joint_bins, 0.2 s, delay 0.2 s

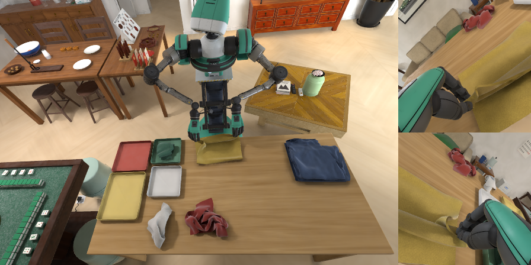R joints 94 40 -121 108 25 -61 104, 533 -131 73, 18 -1 -98, 98 -9 18, 0, tips 16 44 124, 22 48 125, 4 52 127, -13 47 122, -28 49 110. L joints 59 46 -82 113 14 -68 79, 508 111 75, 18 0 -98, -98 0 -18, 2, tips 15 -38 125, 18 -55 127, 4 -54 126, -13 -47 122, -28 -49 109. Torso joints 288. Base. Camera 1280 -20 1108, -61 -8 -79, -1 100 -9

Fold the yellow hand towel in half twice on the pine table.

123 124 130 127 130 115 136 0 128 128 128 128 128 128 128 128 128 128 128 128 128 128 128 125 126 127 127 124 125 131 0 128 128 128 128 128 128 128 128 128 128 128 128 128 128 128 128 128 128 128
